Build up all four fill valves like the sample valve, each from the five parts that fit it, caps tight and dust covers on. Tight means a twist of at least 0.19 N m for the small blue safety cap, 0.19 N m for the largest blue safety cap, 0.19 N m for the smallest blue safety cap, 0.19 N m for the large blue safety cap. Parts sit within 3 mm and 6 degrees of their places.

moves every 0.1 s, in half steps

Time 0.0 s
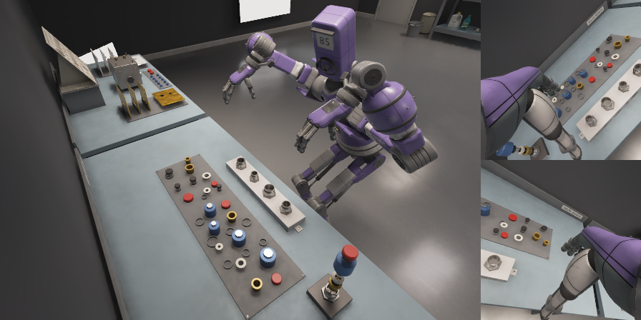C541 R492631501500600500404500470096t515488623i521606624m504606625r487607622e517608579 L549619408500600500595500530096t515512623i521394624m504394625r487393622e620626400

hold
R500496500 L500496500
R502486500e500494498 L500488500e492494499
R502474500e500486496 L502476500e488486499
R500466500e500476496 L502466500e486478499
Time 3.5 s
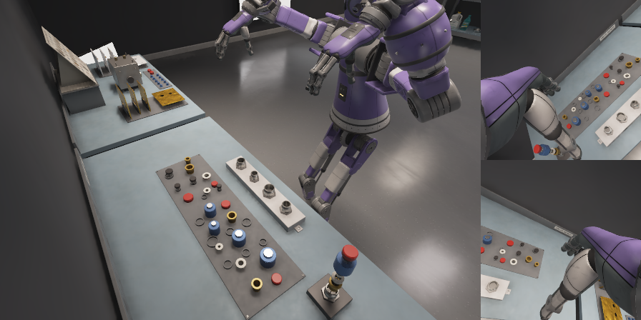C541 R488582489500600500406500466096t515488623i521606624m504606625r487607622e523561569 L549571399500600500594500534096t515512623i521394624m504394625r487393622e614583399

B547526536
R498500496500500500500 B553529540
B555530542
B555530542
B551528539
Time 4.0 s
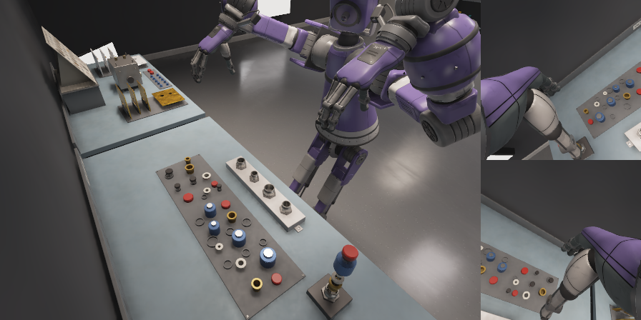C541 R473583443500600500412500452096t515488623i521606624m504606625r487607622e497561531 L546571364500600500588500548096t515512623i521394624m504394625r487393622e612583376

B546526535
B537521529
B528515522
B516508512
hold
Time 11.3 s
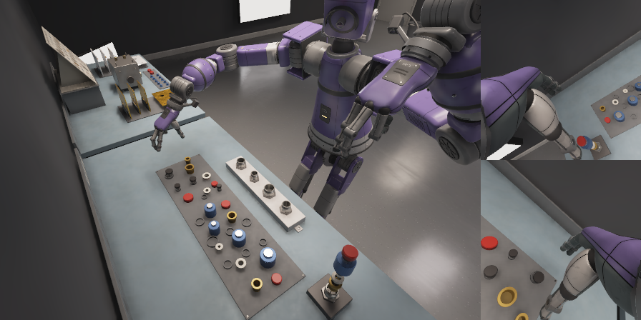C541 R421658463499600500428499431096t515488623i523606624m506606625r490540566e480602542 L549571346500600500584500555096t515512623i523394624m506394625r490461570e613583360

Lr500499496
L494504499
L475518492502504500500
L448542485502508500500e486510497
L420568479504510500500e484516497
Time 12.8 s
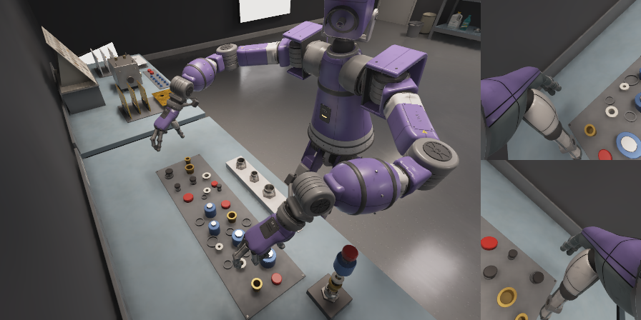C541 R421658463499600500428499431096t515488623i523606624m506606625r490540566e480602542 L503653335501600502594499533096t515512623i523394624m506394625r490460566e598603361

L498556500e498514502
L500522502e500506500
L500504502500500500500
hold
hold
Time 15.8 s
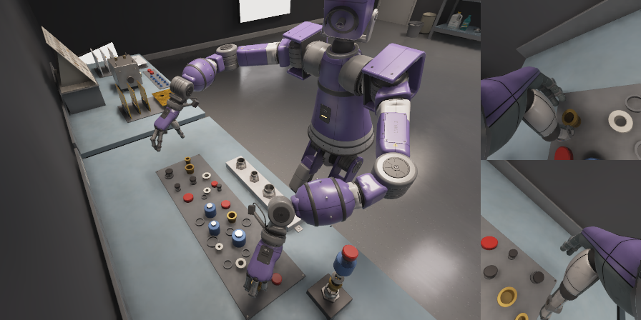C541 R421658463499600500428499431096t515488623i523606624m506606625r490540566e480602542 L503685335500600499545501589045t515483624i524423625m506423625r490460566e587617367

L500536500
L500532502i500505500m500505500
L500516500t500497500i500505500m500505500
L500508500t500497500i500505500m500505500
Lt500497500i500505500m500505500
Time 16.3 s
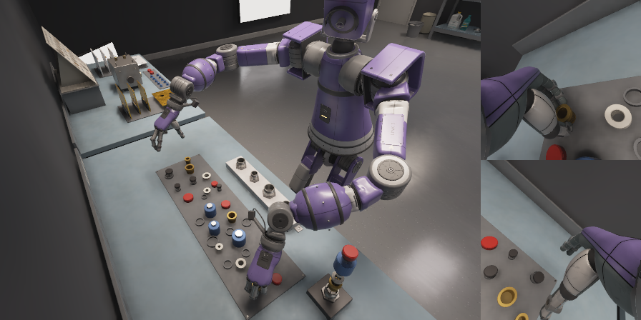C541 R421658463499600500428499431096t515488623i523606624m506606625r490540566e480602542 L503691335500600500545500589030t515477624i524432625m506432625r490460566e586620369

Lt500496500i500505500m500505500
Li500505500m500505500
Lt499500500i500501500m500501500
Lt500493499i499502499m500502499r500500499
Lt501487497i499505498m500504498r500500497
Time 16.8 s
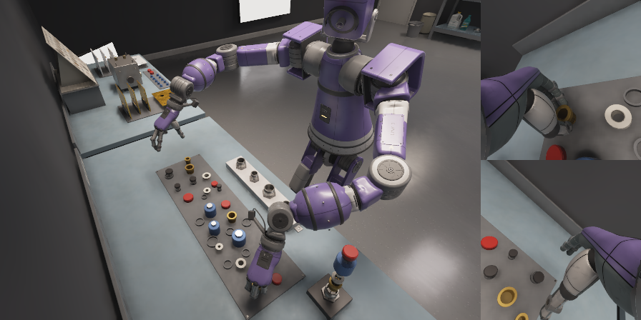C541 R421658463499600500428499431096t515488623i523606624m506606625r490540566e480602542 L503691335500600500545500589026t515476624i524435625m506435625r490460566e586620369

Lt502484496i499507498m500506497
Lr500500497
L500498500t501485496i499509498m500508497r500500497
L500484500r500500497
L500466504500506500500r500500497
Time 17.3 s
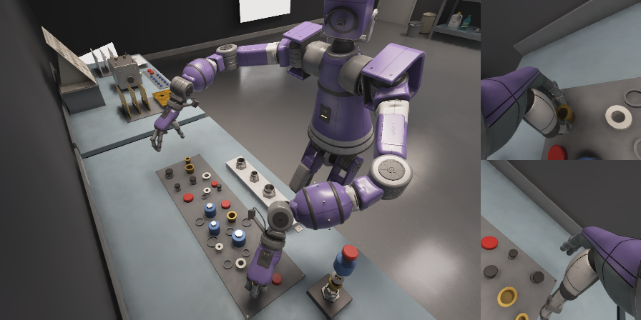C541 R420658463499600500428499431096t515488623i523606624m506606625r490540566e480602542 L503689335500600499545500589024t515474624i524435625m506435625r490460561e586620368

L508442519500520500500r500500497
L518428539500536500500e556458473
L530430568502548500500r500499498
L543446594502554498500
L550464610502554498500
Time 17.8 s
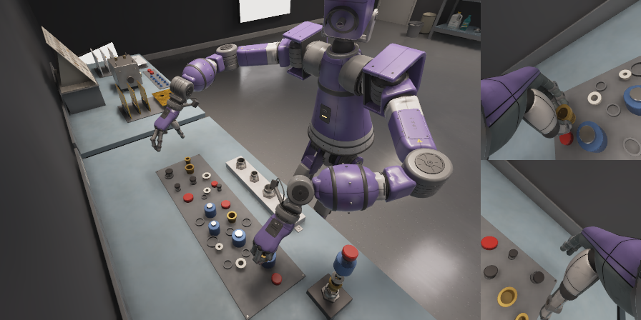C541 R421658463500600500428499431096t515488623i523606624m506606625r490540566e480602542 L510673351500600499575501566024t515474624i524435625m506435625r490459557e601611363

L551478616502554500500t502485497r500499499
L553488620502556500500
L553496618502556498500e550482499
L551502618502556498500t502484496r500499499e540484500
L549506616502554500500
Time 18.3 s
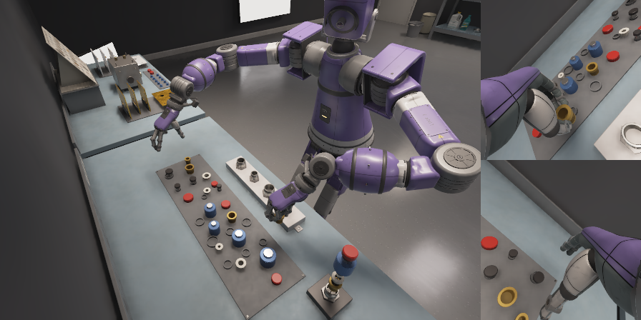C541 R421658463500600500428499431096t515488623i523606624m506606625r490540566e480602542 L524670382500600498598501521024t515475624i524436625m506436625r490457556e616606362

L550512612502552500500
L545514596502546498500
L531514572502534498500
L518512543502522500500
L508506519502510500500
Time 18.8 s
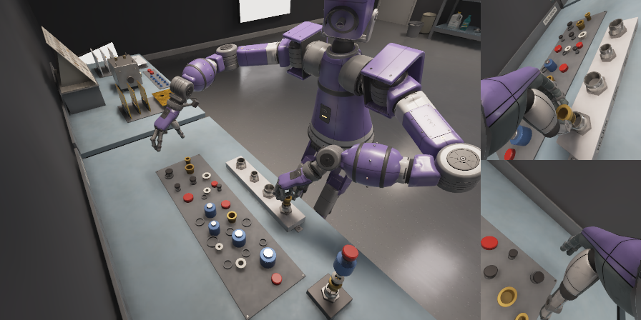C541 R420658463500600500428499431096t515488623i523606624m506606625r490540566e480602542 L532674401500600499599500489024t515475624i524436625m506436625r490457556e620607363

hold
hold
L500500500
L500502500502500500500
L500508500
L498512498504500498500
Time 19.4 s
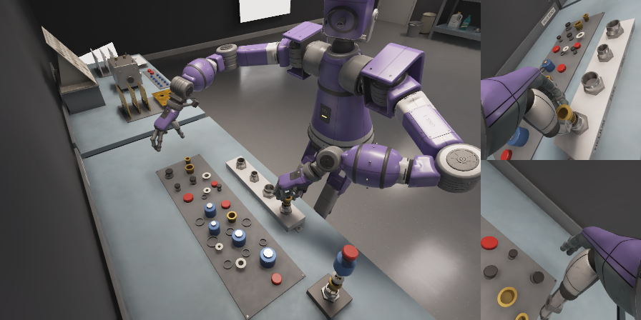C541 R421658463499600500428499431096t515488623i523606624m506606625r490540566e480602542 L533675402500600501599500489024t515475624i524436625m506436625r490457556e621608363

L498514498
L498516500
L500520502
L500522500t503484495m500506498
L500520500
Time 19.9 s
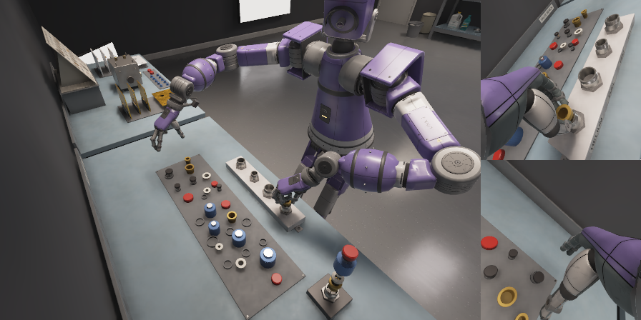C541 R421658463499600500428499431096t515488623i523606624m506606625r490540566e480602542 L532680402501600502599499489024t516474624i524435626m506435625r490457556e619610363

L500518500
L500510500
hold
hold
R506502495500504498500t500505501i500491501m500494500 L500500500500502500500t501492499i499505499m500503499
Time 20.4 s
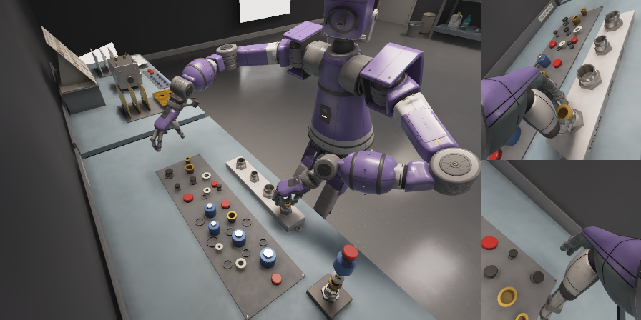C541 R421658463500600500427500431096t515488623i523605624m506606625r490540566e480602542 L532682402501600502599499489024t516474624i524435626m506435625r490457556e619611364

R511504489500508498500t500511501i500486501m500489500 Lt500501500i500501500m500501500
R515508487502510500500t500511501i500487500m500488500 L500500500500502500500i500499500m500499500
R519510484502514500500t500512500i501489500m500488500 L500500500500504500500t500501500i500498500m500498500
R526516476500518500500t500512500i501488500m500488500 L500500500500502500500t500501500i500497500m500497500
R533524469500524500500t500512500i500487500m500488500 L500498498500498500500t500502500i500497500m500497500
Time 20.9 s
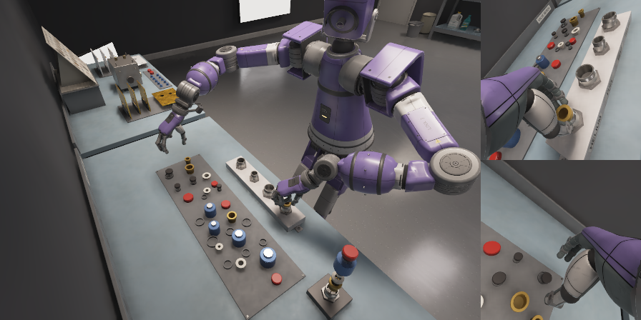C541 R425660459500600500420500440067t515505624i524585625m506588625r490540566e480603540 L532682402501600502599499486029t516477624i525433626m506433625r490457556e619611363

R539530464500528500500t500512500i500495500m500488500 L500488498498496500500t500508500i500490500m500491500r500502504
R541530464500530500500t500509500i500495500m500495500 L497476492498494502500t499509500i499489500m500489500r500501505
R543532462500530500500t500503500m500495500 L485468465498488502500t499506500r500501505
R545534460502532500500t500502500 L472466432498484500500r500501505e495474492
R545536460502534500500t500505499i499497499m500496499r500500499 L462466411498480498500r500501505
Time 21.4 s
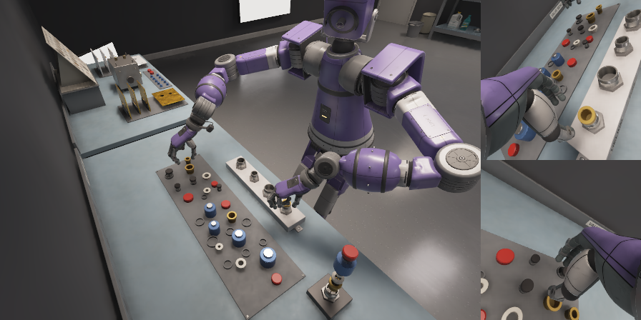C541 R438670448501600500405501468044t515517624i524575625m506576625r490540566e479610530 L528674392500600500600500497050t515486624i524421626m506421625r490459563e619607363

R547538460500532500500t500501500i499500500m500499500e501524444 L457466402500478500500r500501504
R545536460500532502500i500501500 L457464400500476500500
R543536460500532502500 L459466399498476500500
R545540462502532500500r500500501 L456468398498476500500
R539534464500530500500 L456468398500478502500
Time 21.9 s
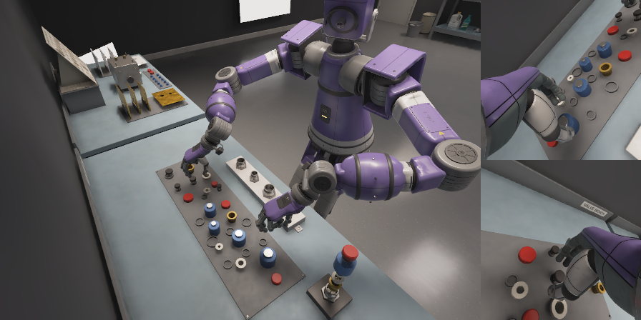C541 R448679438500600500400500494043t515518624i524576625m506575625r490540566e481618514 L518666367500600500599500517050t515486624i524421626m506421625r490460566e614603361

R537532466500528500500 L456470396500478500500
R535532469500526500500 L456472398498476500500
R528526475500522500500 L459474405498478500500
R519518484502514500500e511508467 L464478415498482500500e454492500
R513514489502510500500e508502475 L474488438498486500500e464492501
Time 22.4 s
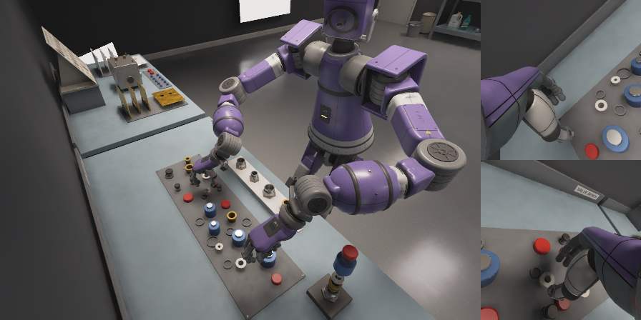C541 R457687431500600501401500517043t515518624i524576625m506575625r490540566e485624502 L506659339501600500593499537050t515486624i524421626m506421625r490460566e602602361

R511514489500508500500 L484496461498490502500
R508508495500506500500 L494500482
R502502500 L497500494
hold
hold
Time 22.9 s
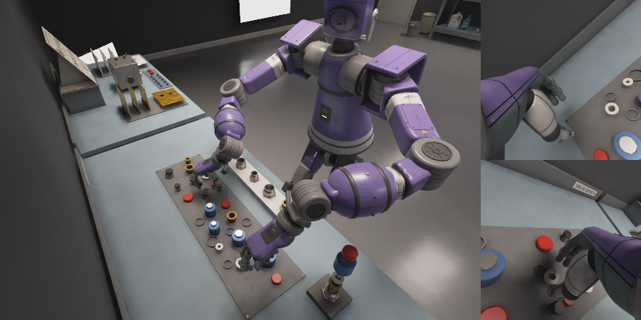C541 R458688430500600501402500520043t515518624i524576625m506575625r490540566e486624499 L504658336500600500592500540050t515486624i524421626m506421625r490460566e599602361

R500518498t500503500i500498500m500497500
R500534496t500505500i500496500m500495500
R500530498t500505500i500496500m500495500
R500516498t500505500i500496500m500495500
R500508500t500504500i500496500m500495500
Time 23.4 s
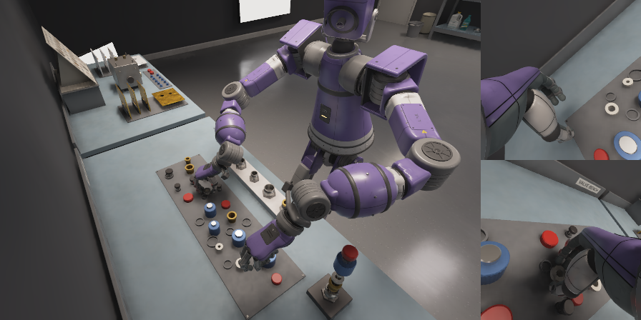C541 R458694429501600501402500520031t515524624i524571625m506569625r490540566e488627497 L504659336500600500592500540050t515486624i524421626m506421625r490460566e599602361

Rt500504500i500496500m501495500
Rt500504500i500496500m501495500
Rt500504500i500496500m500495500
Rt499500500i500496500m500499500
Ri500496500
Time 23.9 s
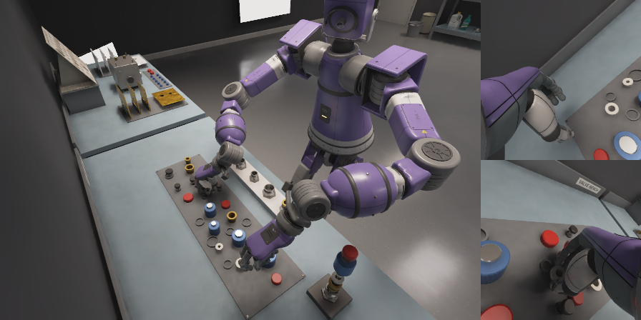C541 R458694429500600501402500520024t515525625i524565625m506564626r490540566e488627497 L504659336500600500592500540050t515486624i524421626m506421625r490460566e599602361

Rt500505499i500499500m500497499
Rt501512497i499498499m500494498r500500498
Rt502514497i499497499r500500497
R500498500t501512497r500500497
R500486500i500495499m499493498r500500497
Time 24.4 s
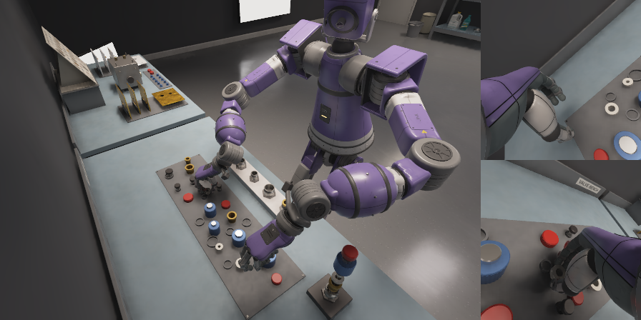C541 R458694429500600501402500520022t516528624i524566625m507564626r490540563e488627497 L504659336500600500592500540050t515486624i524421626m506421625r490460566e599602361

R504474498500494500500r500500497
R529462489500478500500r500500497
R560456478500462500500i499495498m500493497r500500497
R584456470500450500500r500500497e487480513
R595460465500446498500t501513497i499495499m500492497r500501497e488480505
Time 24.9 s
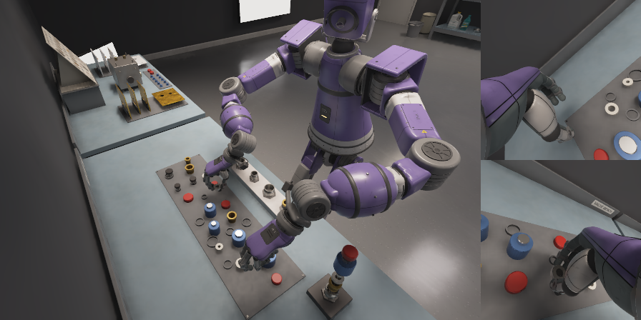C541 R471683424500600500400500490021t516528624i524565625m506563626r490541558e485623501 L504658336500600500592500540050t515486624i524421626m506421625r490460566e599602361

R601466463500444498500t501514497i499494499m500492497e494484497
R603468462500442498500t501515496e497488488
R605470460500442498500t500514496r499501499e500488482
R603474462500444498500e502490476
R603474460500444500500e505490471
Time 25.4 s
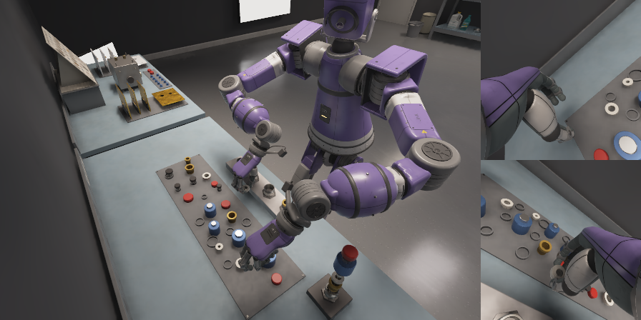C541 R499675414500600500419500441021t516528624i524565625m506563626r489542556e485620497 L504659336500600500592500540050t515486624i524421626m506421625r490460566e599602361

R605480462500442498500e509490465
R605482460500442498500e510490461
R603488462500446498500e514492459
R597494465500448498500e516496458
R585502468500454498500e519498462
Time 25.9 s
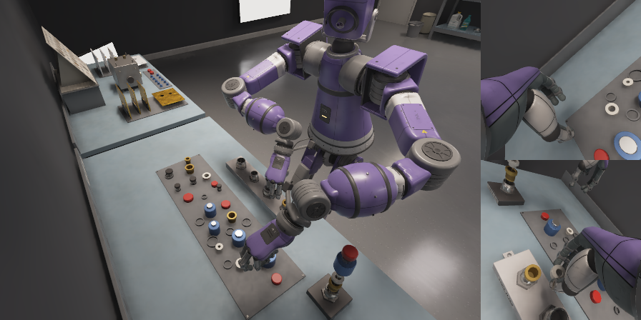C541 R527672404500600501459501409021t516528624i524565625m506563626r489542556e488617486 L504659336500600500592500540050t515486624i524421626m506421625r490460566e599602361

R556514479500466498500
R531516487498478500500
R512514497
hold
R498500500500500498500
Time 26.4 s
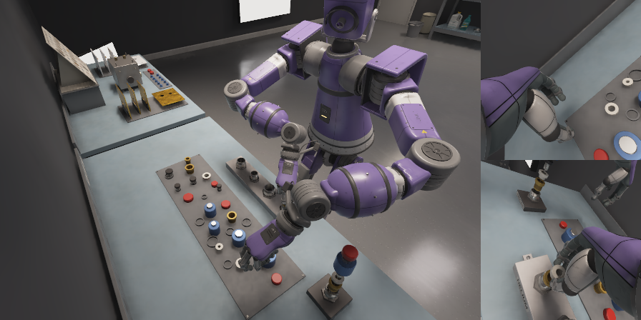C541 R533674402500600500471500404021t516528624i524565625m506563626r489542556e490619483 L504659336500600500592500540050t515486624i524421626m506421625r490460566e599602361

hold
hold
R500508500496500500500
R500514502494500501500
R500516502
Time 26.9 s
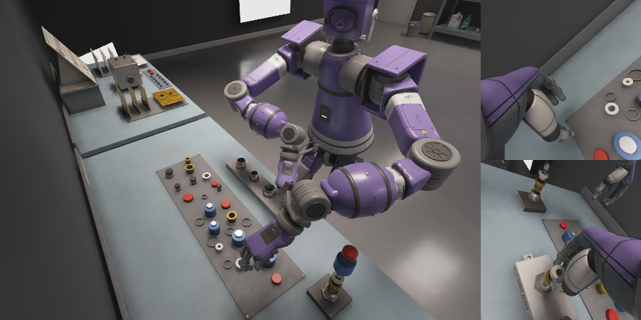C541 R533676402500600498472498404021t516528624i524565625m506563626r489542556e490620484 L504659336500600500592500540050t515486624i524421626m506421625r490460566e599602361

R498516500498500500500
R498514500
R500510500
R500506500
hold
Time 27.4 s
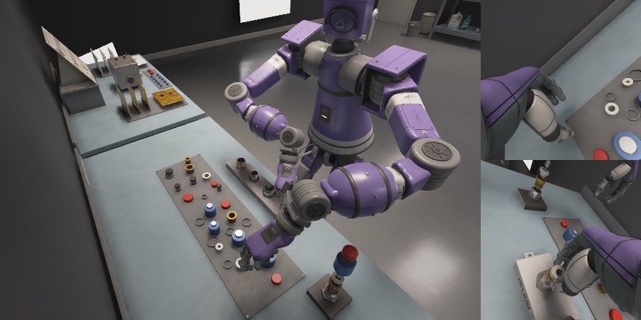C541 R532679402500600497472497404021t516528624i524565625m506563626r489542556e491622485 L504658336500600500592500540050t515486624i524421626m506421625r490460566e599602361

hold
Rt499512497m500493497r500501499
Rt499507498i499497499m500495498
R500500500500502500500t500502500i500499500m500498500r501500500
R500500500500504500500t501500500i500501500m500501500r500499501
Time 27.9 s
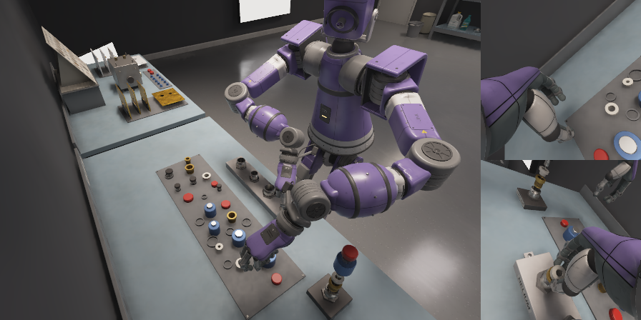C541 R532679402500600497471497404023t515527625i524565626m506564626r490543556e491622485 L504659336500600500592500540050t515486624i524421626m506421625r490460566e599602361

Rt501499500i500501500
R500500500500502500500t500499500i500502500m500502500
R500500500t500498500i500503500m500502500
R500498500500498500500t500495500i500505500m500507500r500500501
R496488500t500495500i500506500m500508500r500499505
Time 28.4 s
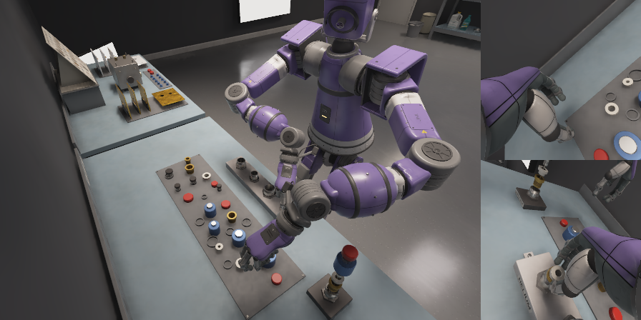C541 R532679402500600497470498405032t516523625i524570626m506570626r489542557e491622485 L504659336500600500592500540050t515486624i524421626m506421625r490460566e599602361

R486478503504498500500
R453482514506502499500t499498500m500502499r501499506e476470522
R416492526504506500500r501499505e464470547
R391500534502508500500e462476568
R379502537500508500500e465478576
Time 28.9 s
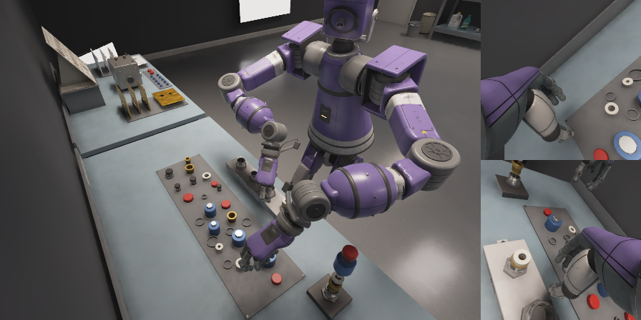C541 R513676408500600500467500406038t515520625i524573626m506573625r490540565e484616494 L504659336500600500592500540050t515486624i524421626m506421625r490460566e599602361

R379504537500508500500r500500501e473478573
R377506539500508500500e478478568
R377508539500508500500
R375508540500510500500
R377508537500510500500
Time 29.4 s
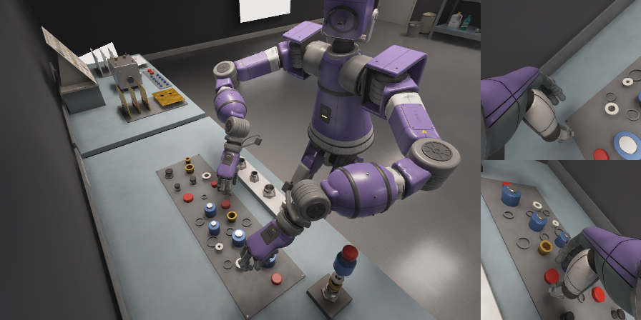C541 R480678418501600500459500409038t515520625i524573626m506573625r490540566e479611512 L504659336500600500592500540050t515486624i524421626m506421625r490460566e599602361

R379508537500508500500
R379510537500508500500e494482525
R379512539500510500500e495484514
R379512539500510502500
R379514539500508502500
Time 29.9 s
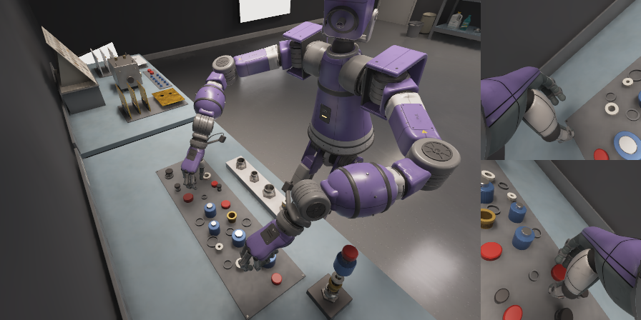C541 R446681429501600500452501412038t515520625i524573626m506573625r490540566e477607518 L504659336500600500592500540050t515486624i524421626m506421625r490460566e599602361

R391518534500508500500
R404520529500508500500
R430520520
R461516512500502502500
R482510506
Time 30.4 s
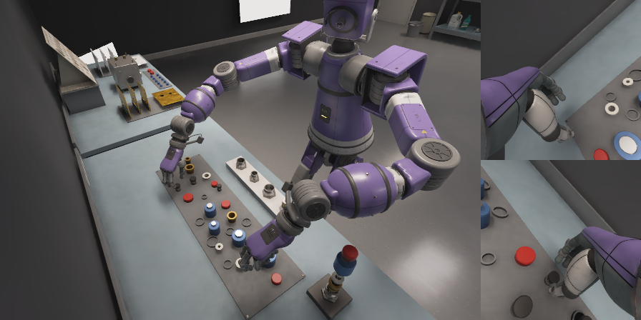C541 R427685435501600500448501415038t515520625i524573626m506573625r490540566e479612513 L504659336500600500592500540050t515486624i524421626m506421625r490460566e599602361

hold
hold
hold
R500518500t500506500i499494500m500495500
R500534500
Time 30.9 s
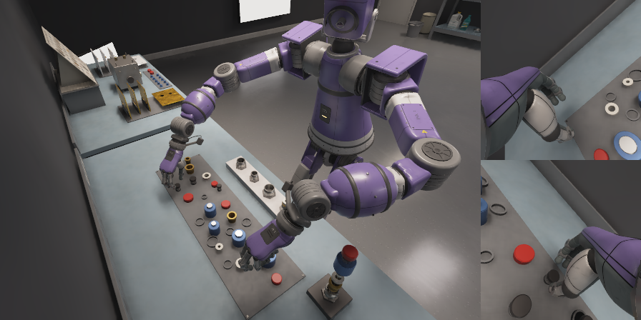C541 R427687435500600500448501415036t515521625i524572626m506572625r490540566e479613512 L504658336500600500592500540050t515486624i524421626m506421625r490460566e599602361

R502532500t500506500i500494500m500495500
R500516500t500505500i500494500m500495500
Rt500505500i500494500m500495500
R500502500t500505500i500494500m500495500
Rt500503500m500495500
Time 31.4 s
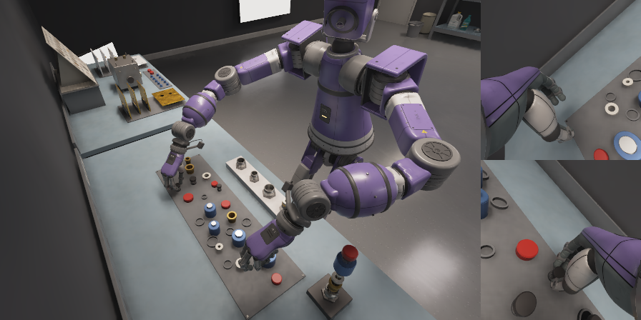C541 R427691435500600500448501415019t515529625i524562626m506564626r490540566e480616511 L504658336500600500592500540050t515486624i524421626m506421625r490460566e599602361

Rt500504499m500499500
Rt501510497i499496498m500498498r500500499
Rt501515495i499493497m500495497r500500497
Rt501516495m500493497
Ri498492498r500500497
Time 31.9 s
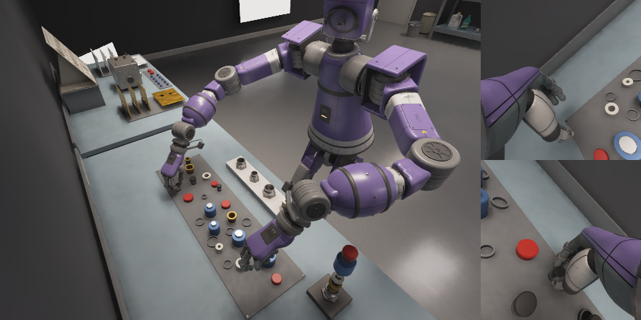C541 R427692435501600501448501415016t514531624i524562625m507564625r490540563e480616511 L504659336500600500592500540050t515486624i524421626m506421625r490460566e599602361

Rt502514496r500500497
R500498500r500500497
R500486500r500500497
R506472497
R533464489500498500500r500501497e488466523
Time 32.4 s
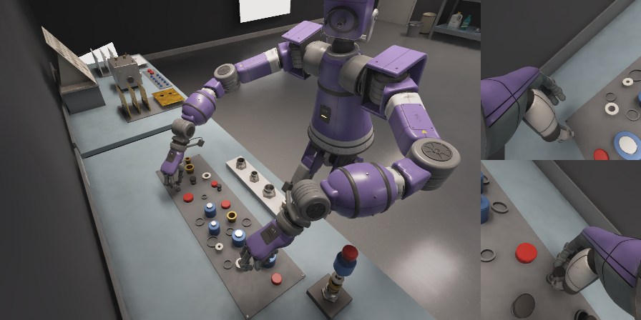C541 R428687435500600500448501415016t514531624i524562626m507564625r490540559e479614512 L504659336500600500592500540050t515486624i524421626m506421625r490460566e599602361

R566462480500494500500
R590466472500494500500
R607470466500492500500t503514496r499501499
R609474466500492498500
R609474466500492498500
